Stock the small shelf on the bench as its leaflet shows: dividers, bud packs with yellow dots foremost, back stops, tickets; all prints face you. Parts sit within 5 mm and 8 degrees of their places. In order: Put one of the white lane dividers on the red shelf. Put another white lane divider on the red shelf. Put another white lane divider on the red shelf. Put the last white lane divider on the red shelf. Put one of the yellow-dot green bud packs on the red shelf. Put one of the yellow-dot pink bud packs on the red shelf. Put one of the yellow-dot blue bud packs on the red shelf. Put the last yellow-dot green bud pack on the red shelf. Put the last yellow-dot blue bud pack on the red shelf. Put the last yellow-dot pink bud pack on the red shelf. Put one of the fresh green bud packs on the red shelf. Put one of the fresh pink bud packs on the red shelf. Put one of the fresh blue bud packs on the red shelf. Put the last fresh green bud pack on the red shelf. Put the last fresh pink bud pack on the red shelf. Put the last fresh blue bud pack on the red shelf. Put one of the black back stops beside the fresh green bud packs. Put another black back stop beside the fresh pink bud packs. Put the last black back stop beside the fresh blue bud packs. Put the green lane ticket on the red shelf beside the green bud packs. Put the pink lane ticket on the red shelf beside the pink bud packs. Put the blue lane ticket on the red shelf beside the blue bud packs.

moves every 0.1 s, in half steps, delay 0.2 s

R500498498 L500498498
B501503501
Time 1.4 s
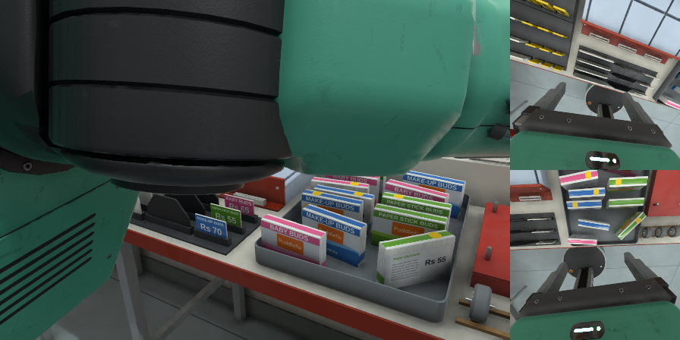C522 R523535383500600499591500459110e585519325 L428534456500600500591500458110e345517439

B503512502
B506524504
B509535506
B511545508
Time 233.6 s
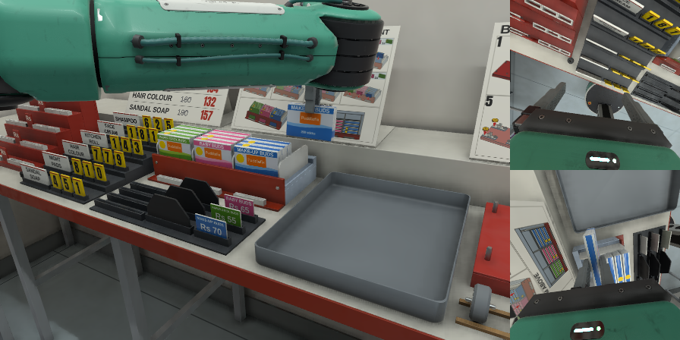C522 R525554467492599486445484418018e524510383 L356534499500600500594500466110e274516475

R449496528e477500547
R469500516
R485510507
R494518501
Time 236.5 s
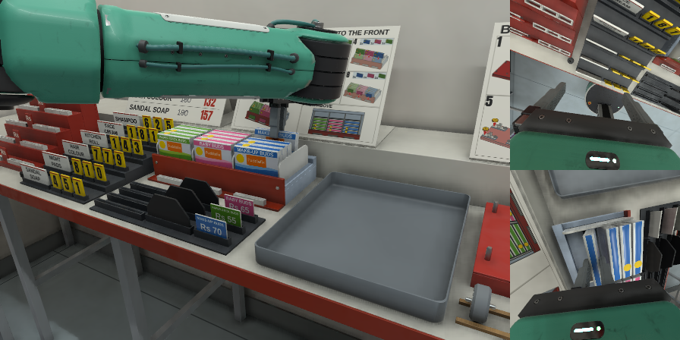C522 R510572475489598483448480417018e519517390 L355534499500600499594500466110e274516475

R497506496
R498502498
hold
hold
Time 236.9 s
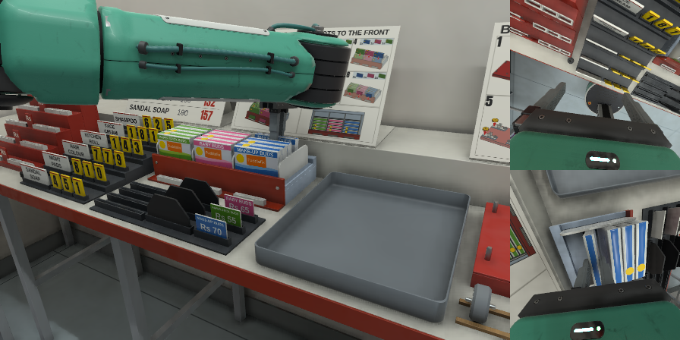C522 R510574475489598483448480417018e519518390 L355534499500600499594500466110e274516475

R500498498500500500515
R500498498500500500509
hold
hold
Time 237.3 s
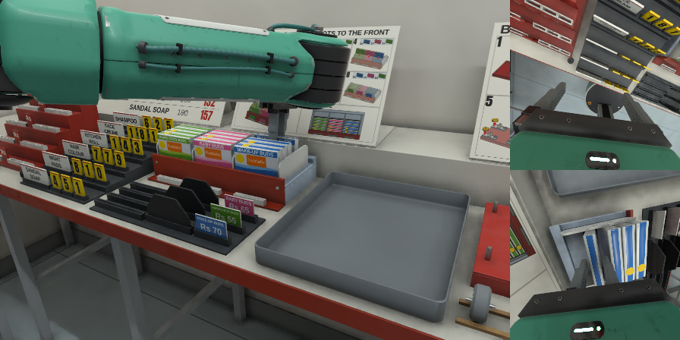C522 R510574475490598483448480417029e519518390 L355534499500600499594500466110e274516475

R498494498
R500482500
R500468500
R493462495
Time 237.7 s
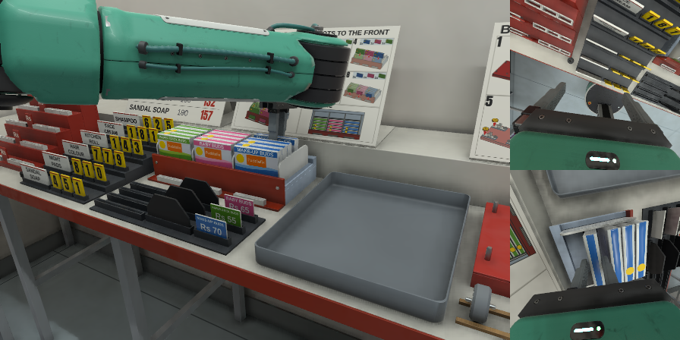C522 R510573475490598483448480417027e519517390 L355534499500600499594500466110e274516475

R479464486502500498500
R455478468504500497500
R432490452507500496500
R419498442509500494500
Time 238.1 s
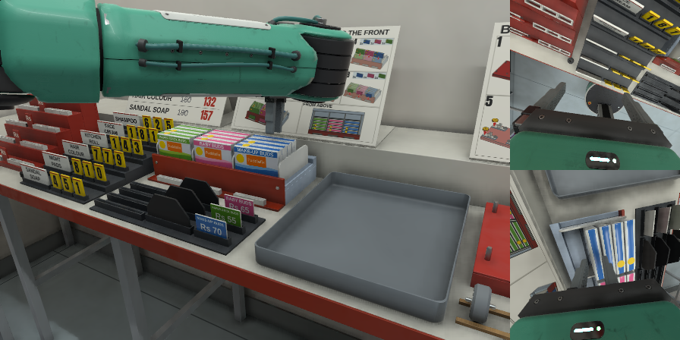C522 R505567472491598484447482417027e521515387 L355534499500600499594500466110e274516475

R413498440509500494500
R410498438509500494500
R408500438509500496500
R408500438507500496500
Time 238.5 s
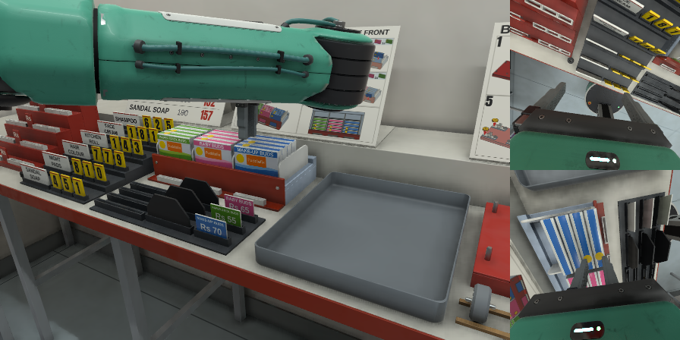C522 R488566460495600491447490416027e525517378 L355534499500600499594500466110e274516475

R413500440507500496500
R422500446507500496500
R434502456506500497500
R453514470504500497500
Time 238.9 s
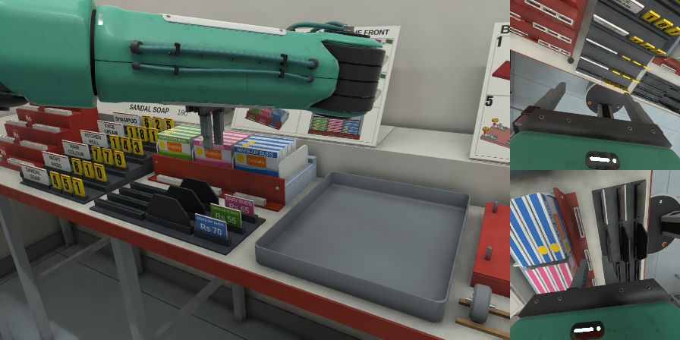C522 R470567448499600498447498415027e526518374 L355534499500600499594500466110e274516475

R472530481
R488550490e498516498
R495562497
R500550498
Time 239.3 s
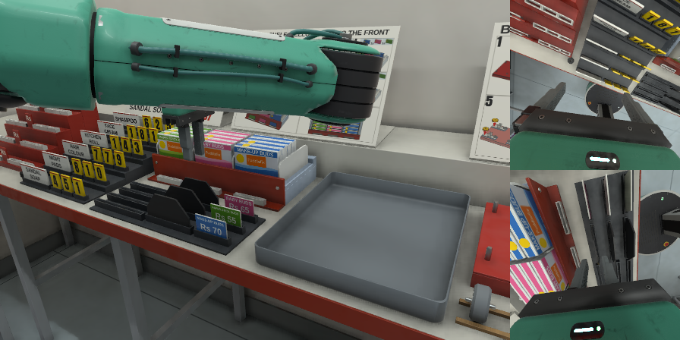C522 R463573443500600500447500415027e526521374 L355534499500600499594500466110e274516475

R499532496
R500512498502500500500
hold
hold
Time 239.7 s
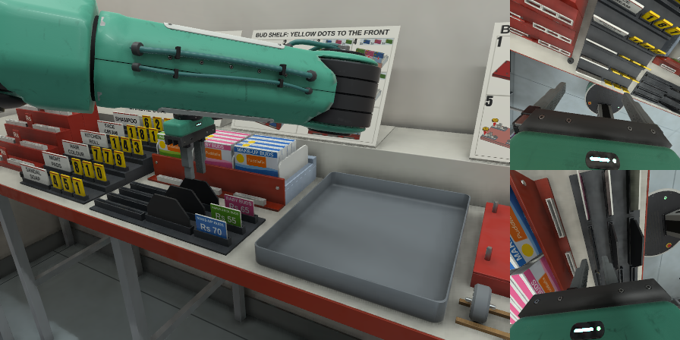C522 R463581443500600500447500415027e525524373 L355534499500600499594500466110e274516475

hold
R500498498500500500495
hold
hold
hold
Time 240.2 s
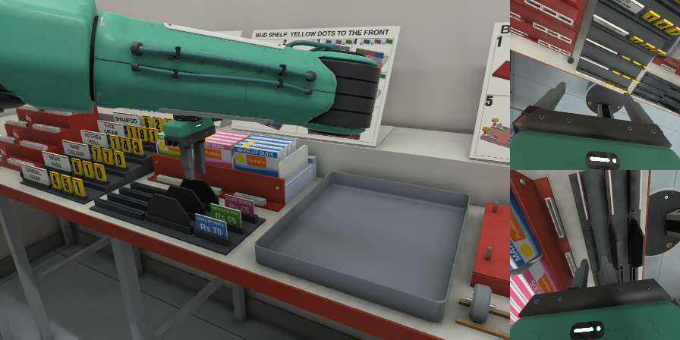C522 R463581443500600500447500415022e525524373 L355534499500600499594500466110e274516475

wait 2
R498502500
R498506500
R498512500
R500514500
R500514498
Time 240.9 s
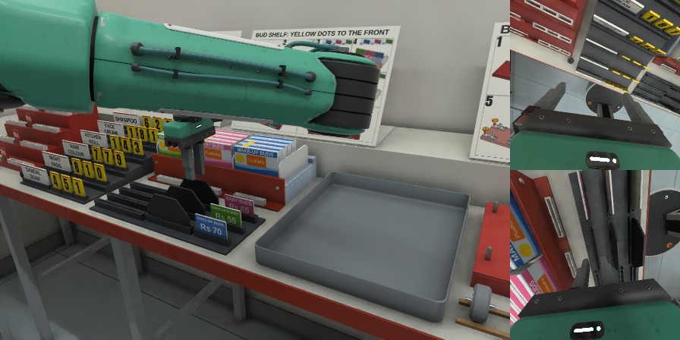C522 R463582444500600500447500415022e525525374 L355534499500600499594500466110e274516475

R500512498
hold
hold
hold
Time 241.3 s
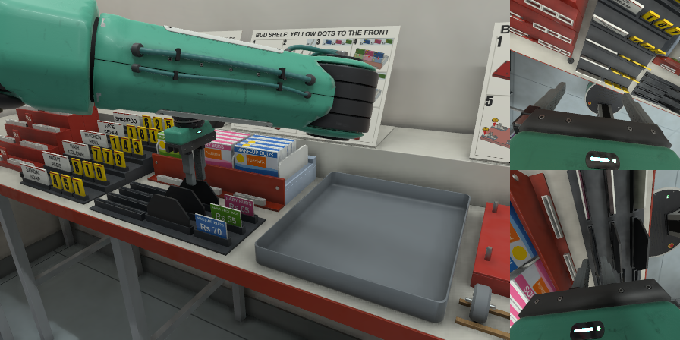C522 R463585444500600500447500415022e525526373 L355534499500600499594500466110e274516475

R500498498500500500478
hold
hold
hold
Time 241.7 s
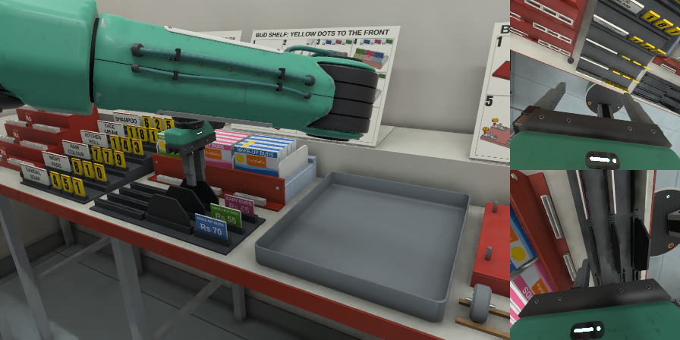C522 R463585444500600500447500415004e525526373 L355534499500600499594500466110e274516475

R500492498
R500478498
R498452502
R497424515
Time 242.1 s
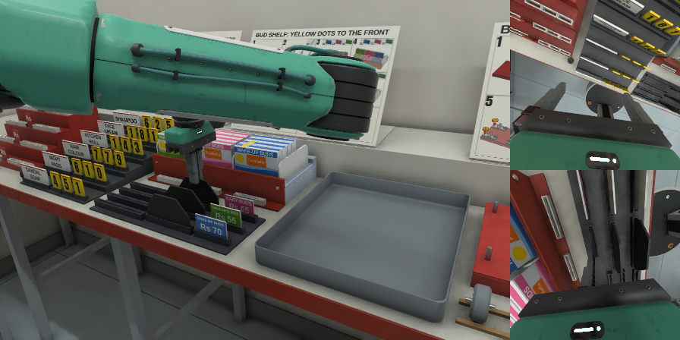C522 R463583444500600500447500415003e525525373 L355534499500600499594500466110e274516475

R495404538498500500500
R495400566496500503500
R493404589494500503500
R491412602494500503500
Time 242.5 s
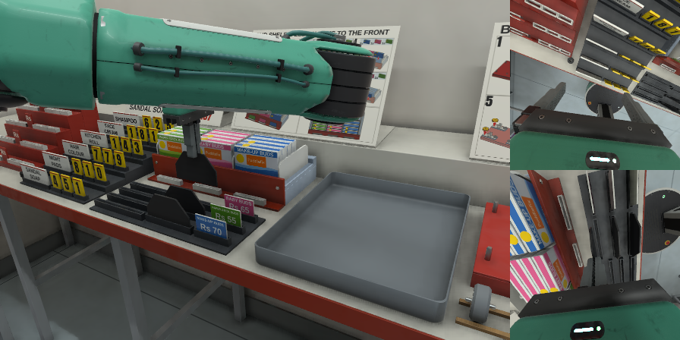C522 R463565452499600499447498415003e523519382 L355533498500600500594500466110e274516475

R492434604496500503500e455464590
R492462605496500503500
R494486605496500503500
R494498605496500503500
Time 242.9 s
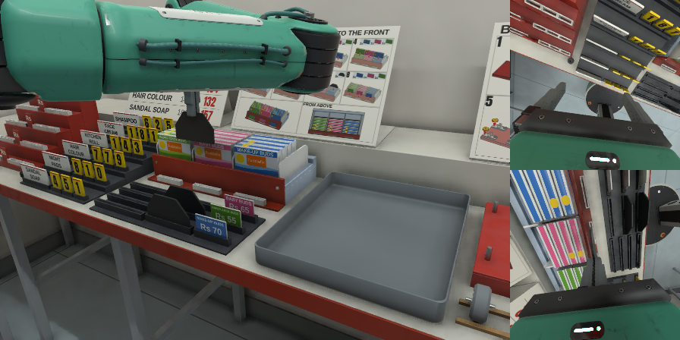C522 R461552474497600494447493416003e514512400 L355534499500600499594500466110e274516475

R494500605496500503500
R494500603496500503500
R495500597498500502500
R496500582500500502500
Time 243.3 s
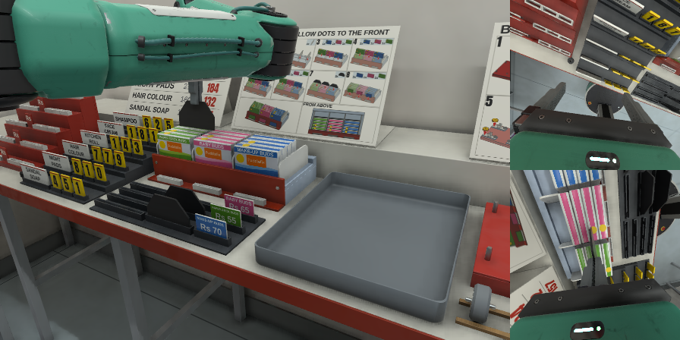C522 R460551497494599489447488416003e499509417 L355534499500600500594500466110e274516475

R498502562500500500500
R499502539
R502512518500500500500
R503528506
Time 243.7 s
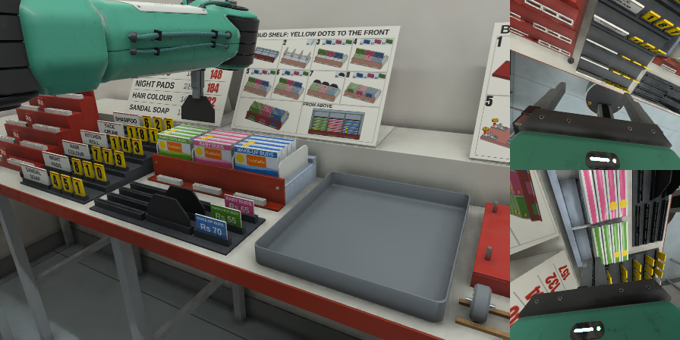C522 R459551512493599488447486416003e486506427 L355534499500600499594500466110e274516475

R502536500
R502532498
R502520498
R501508496
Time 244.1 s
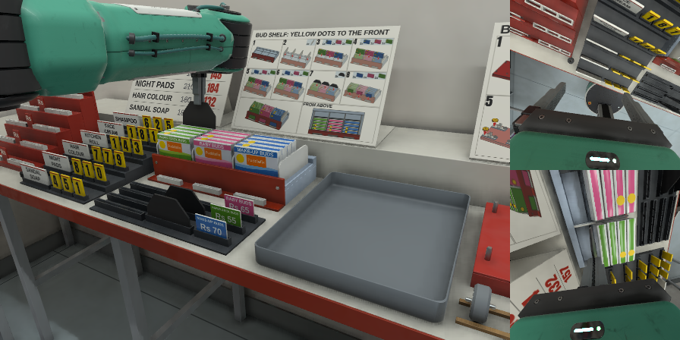C522 R459558513492599488447486416003e485509428 L355534499500600499594500466110e274516475

hold
hold
hold
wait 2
R502498498
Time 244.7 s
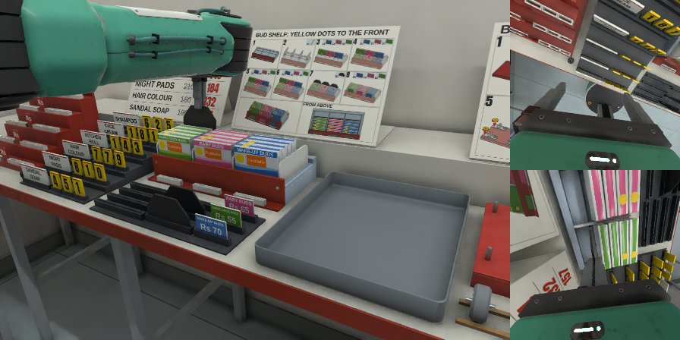C522 R459559513493599488447486416003e485510428 L355534499500600499594500466110e274516475

hold
R501498496
R501498496
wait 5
R499512496
R499528494
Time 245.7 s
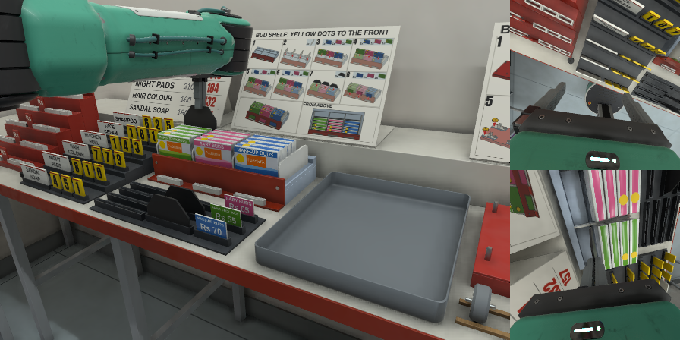C522 R459559513493599488447486416003e485510428 L355534499500600499594500466110e274516475

R498542492
R498546492502500500500
R496544493
R497534494
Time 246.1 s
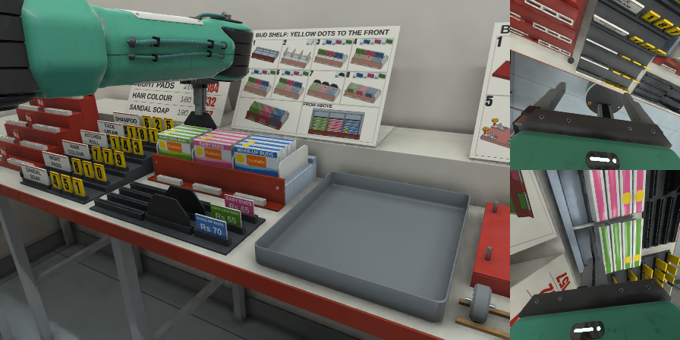C522 R459566512493599488447486416003e485514427 L355534499500600499594500466110e274516475

R499524496
R499518496502500498500
R499514496504500497500
R499512494504500497500
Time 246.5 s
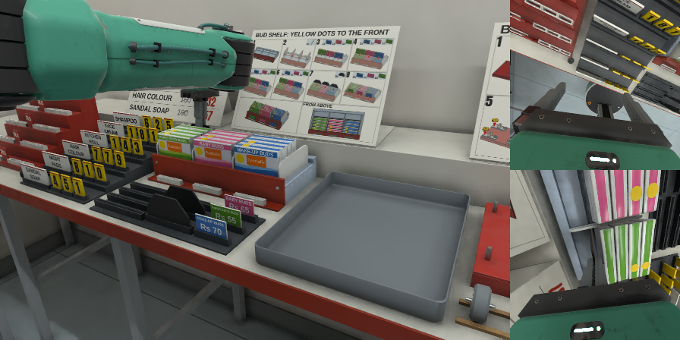C522 R458573511493599489447487416003e486517426 L355534499500600499594500466110e274516475

R498512492504500497500
R499512494506500497500
R499508494
hold
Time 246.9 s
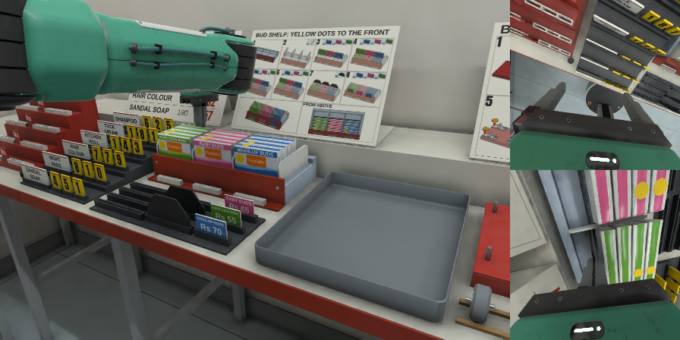C522 R458576511495600492447490416003e487519425 L355534499500600499594500466110e274516475

hold
R500500498498500500514
R500500498500500500505
R502496498
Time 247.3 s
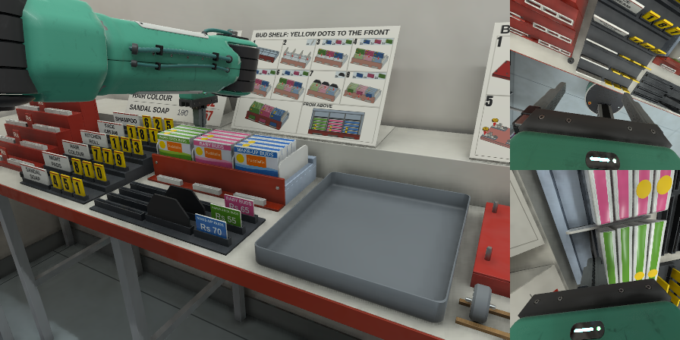C522 R458577511496600493447492416003e487519425 L355534499500600499594500466110e274516475

R504482497
R504464501
R504452501
R503452495
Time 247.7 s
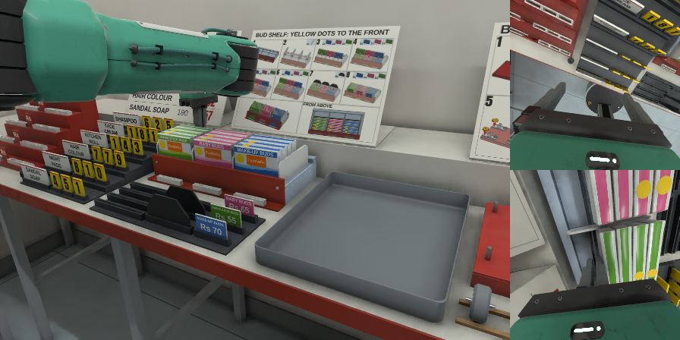C522 R458575511496600493447492416006e488517425 L355534499500600499594500466110e274516475

R501466473
R499486445
R500496414502500500500
R500500394504500499500
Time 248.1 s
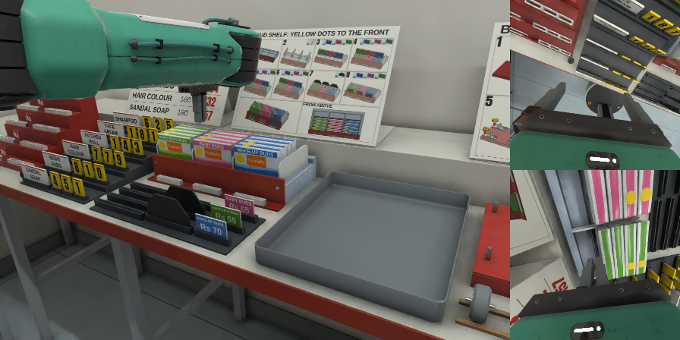C522 R458567508496600493447492416006e493515422 L355534499500600499594500466110e274516475

R498500384504500499500
R495498383502500498500
R496498385502500498500
R496500385
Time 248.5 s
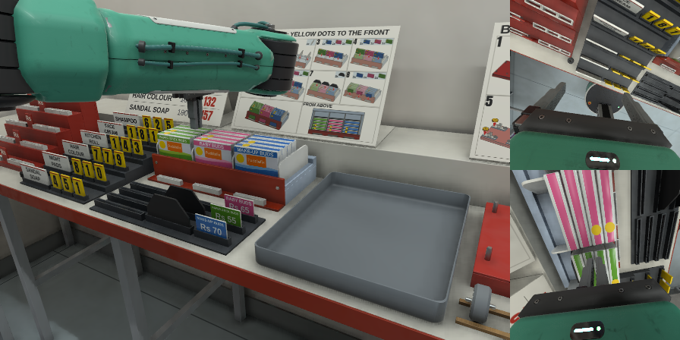C522 R458567486497600496447495415006e509518406 L355534499500600499594500466110e274516475

R497500382502500500500
R497500382
R498500384502500498500
R496500389502500498500
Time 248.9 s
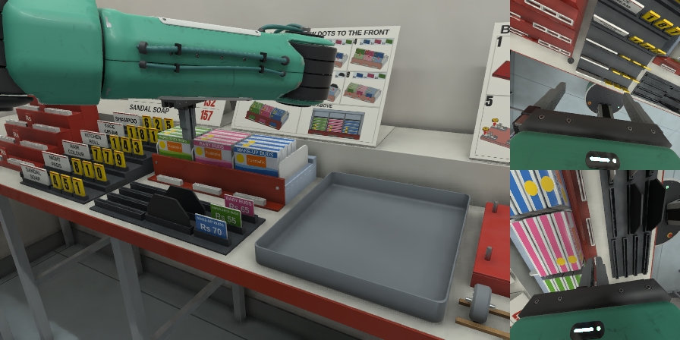C522 R457567462499600498447498415006e519519390 L355534499500600499594500466110e274516475

R496500399
R497502413500500500500
R498510437
R498522460500500500500
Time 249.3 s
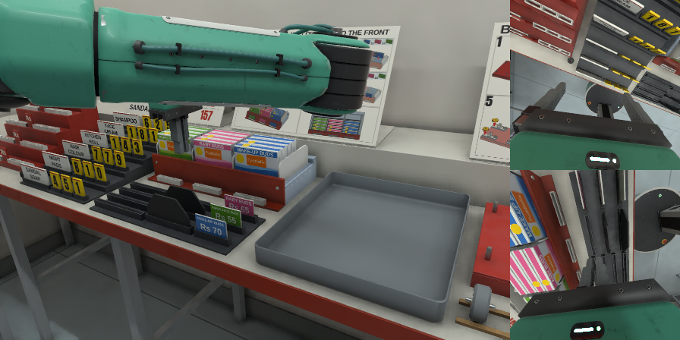C522 R457567440500600500447500415006e526518375 L355534499500600499594500466110e274516475

R498546482
R498564492
R499554496
R500532498
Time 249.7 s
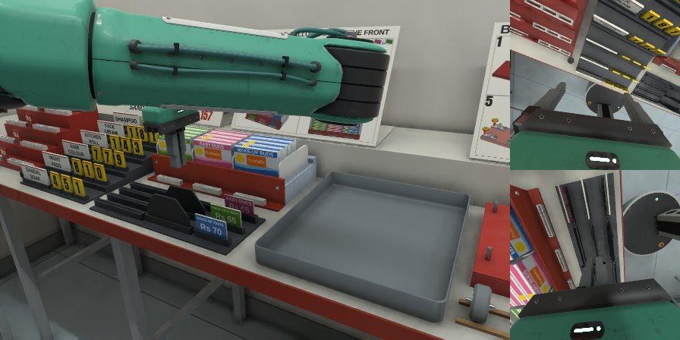C522 R457574433500600500447500415006e526522371 L355534499500600499594500466110e274516475

R500514498
hold
hold
hold
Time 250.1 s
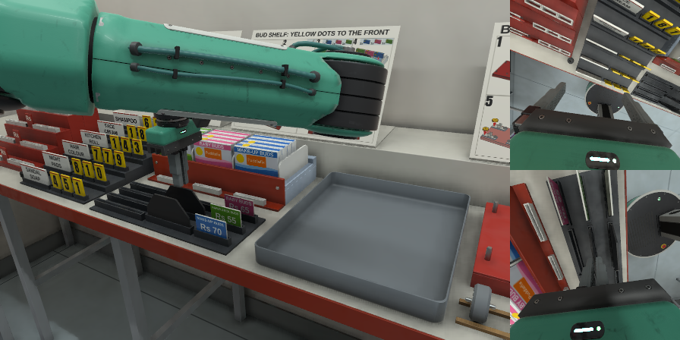C522 R457581433500600500447500415006e526524370 L355534499500600499594500466110e274516475

hold
R498498500
hold
R498498500
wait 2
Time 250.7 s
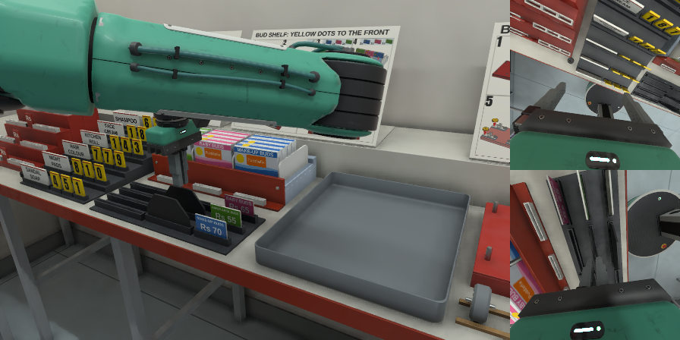C522 R457581433500600500447500415006e526524370 L355534499500600499594500466110e274516475

hold
R500498498500500500517
hold
hold
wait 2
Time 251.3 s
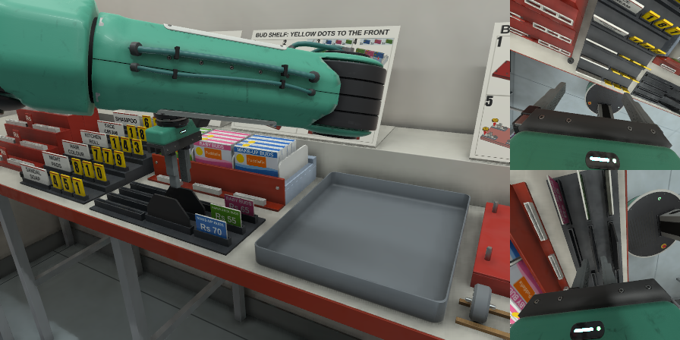C522 R457581433500600500447500415023e526524370 L355534499500600499594500466110e274516475

hold
R498502498502500498500
R498506498
R498512498
R500516500
R500516498
R500512498
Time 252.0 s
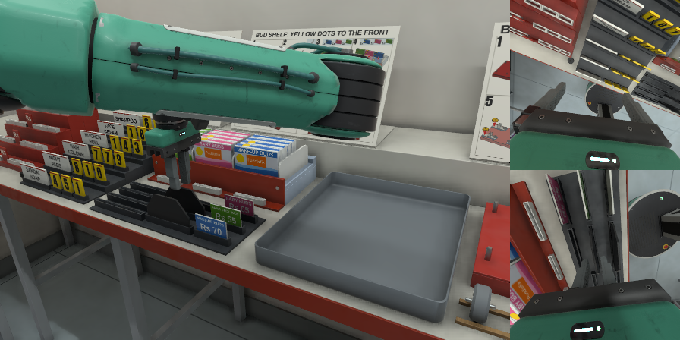C522 R456583433501600500447501415023e526525371 L355534499500600499594500466110e274516475

R500506498
hold
hold
hold
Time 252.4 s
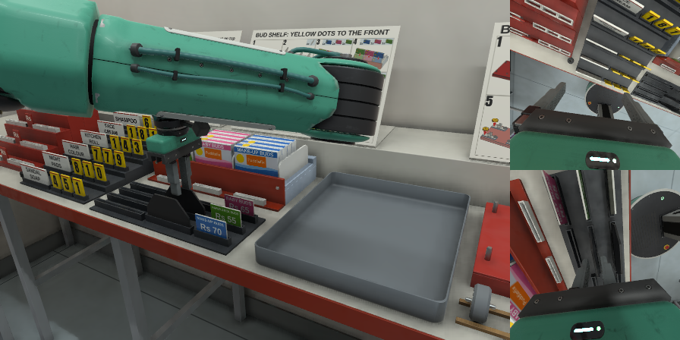C522 R457585433501600500447501415023e526526371 L355534499500600499594500466110e274516475

R500498498500500500478
hold
hold
hold
R498490498
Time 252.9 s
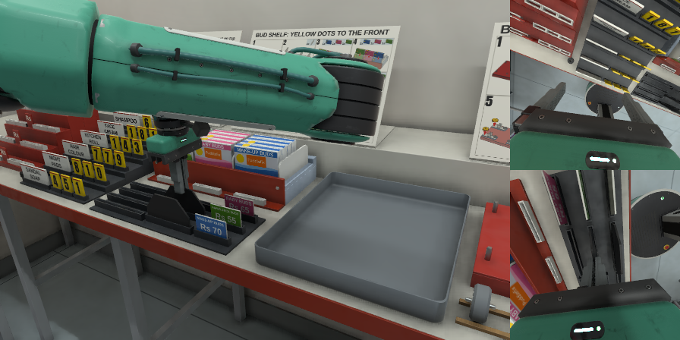C522 R457585433501600500447500415003e526526371 L355534499500600499594500466110e274516475

R498476498
R501452504
R506426511
R514406532498500502500
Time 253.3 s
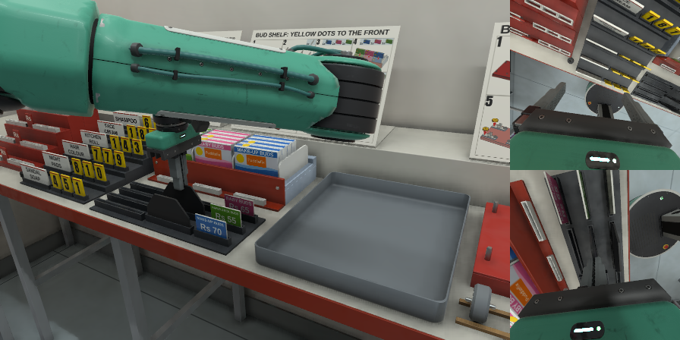C522 R457580434501600500447501415003e526524371 L355534499500600499594500466110e274516475

R526400558496500503500e495458538
R536404581494500503500e490454551
R542414592494500503500
R545434595494500503500
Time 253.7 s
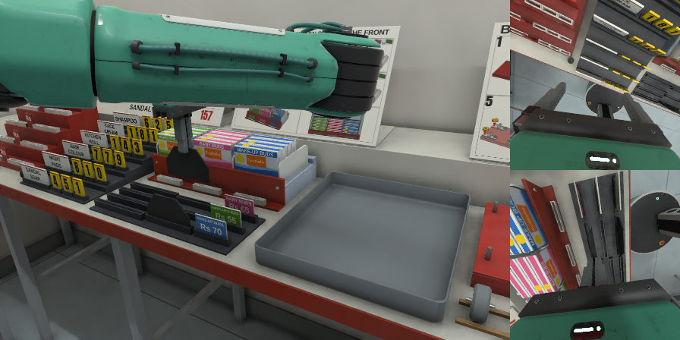C522 R462561445499600498447498415003e525515378 L355533499500600500594500466110e274516475

R545462593496500503500
R545486595496500503500
R546496597496500503500
R546500597496500501500
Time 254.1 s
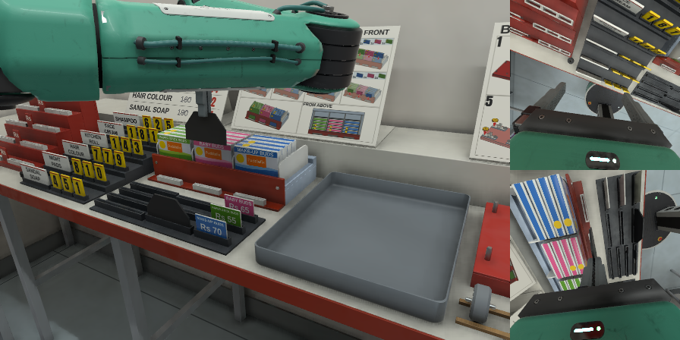C522 R472551466496600493447492416003e520511390 L355534499500600500594500466110e274516475

R543500594496500501500
R539500586496500501500
R535500575498500500500
R527500556500500500500
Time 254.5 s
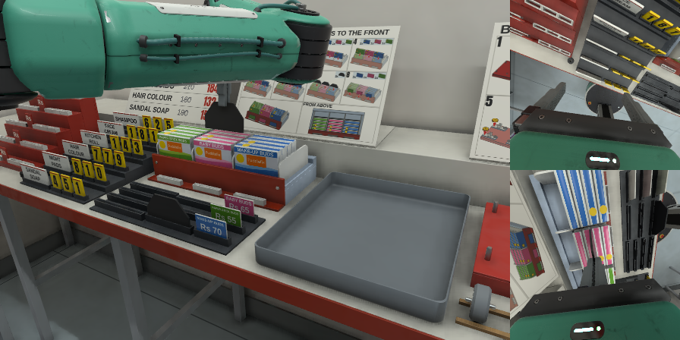C522 R481551486494599489447487416003e512510403 L355534499500600500594500466110e274516475

R517500533500500500500
R511512516
R505528505
R502536500
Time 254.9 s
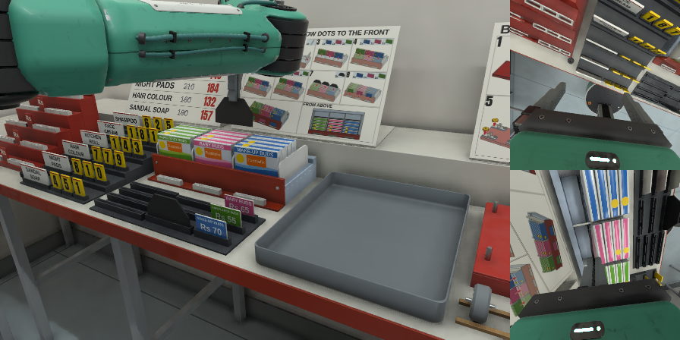C522 R485552495493599488447486416003e506508410 L355534499500600499594500466110e274516475

R500532498
R500520498
hold
hold
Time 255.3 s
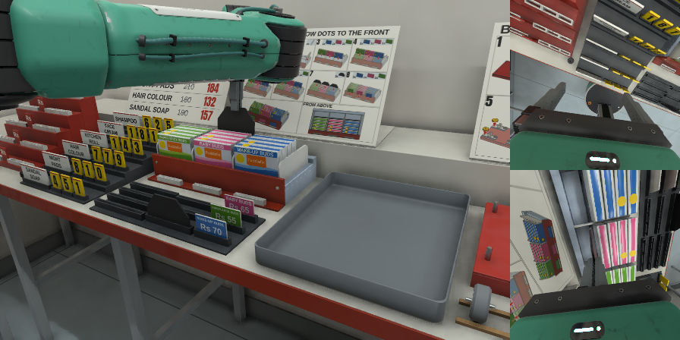C522 R485559496493599488448486416003e506511410 L355534499500600499594500466110e274516475

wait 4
R501500496
R503504495
R501514496
R501526496
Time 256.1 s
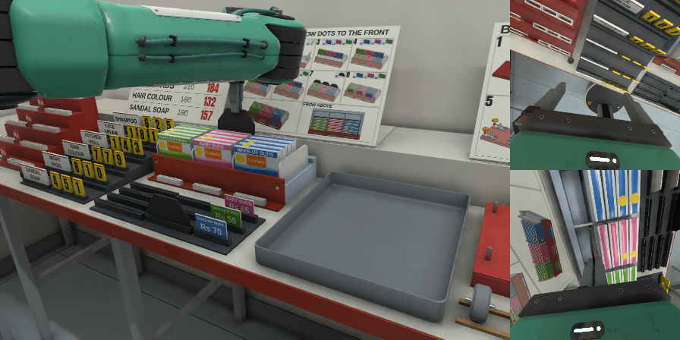C522 R485559495493599488447486416003e506512409 L355534499500600499594500466110e274516475

R499538496
R497546494500502500500
R497544494
R497536494
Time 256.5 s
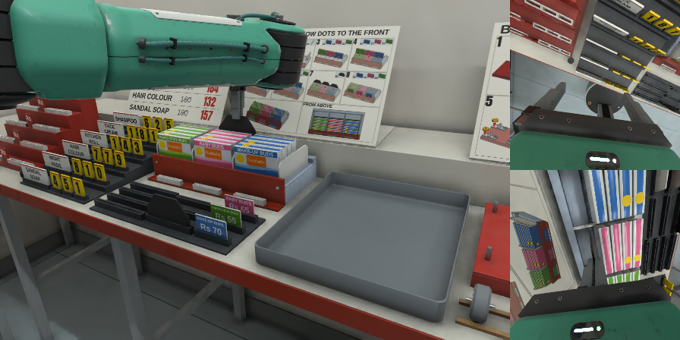C522 R485566495493599488447486416003e506515409 L355534499500600499594500466110e274516475

R497526496
R497518496502500500500
R497512496504500497500
R499512494504500497500
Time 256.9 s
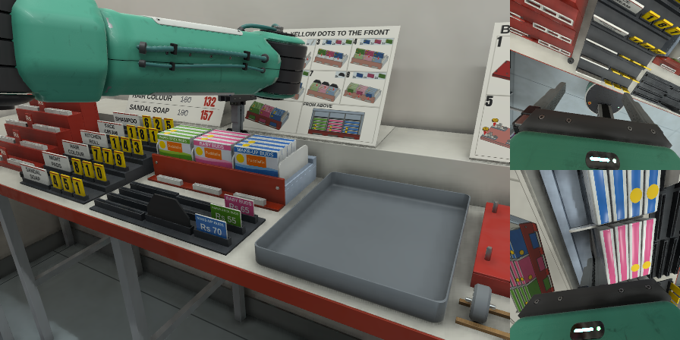C522 R485573495493599488447486416003e506518408 L355534499500600499594500466110e274516475

R499512494504500497500
R497514494504500497500
hold
hold
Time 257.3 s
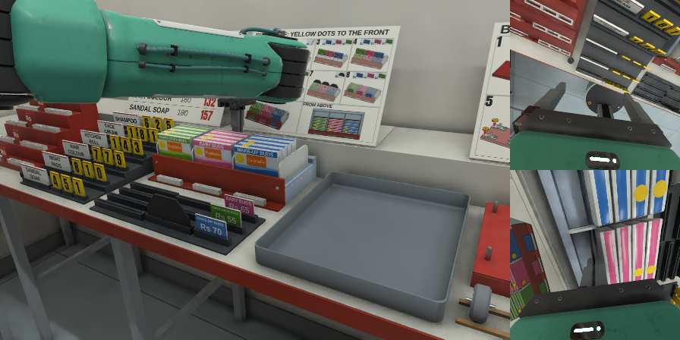C522 R485576494495599491447490416003e507520407 L355534499500600499594500466110e274516475

R500498498
hold
R500498498502500500514
R500498498502500500505
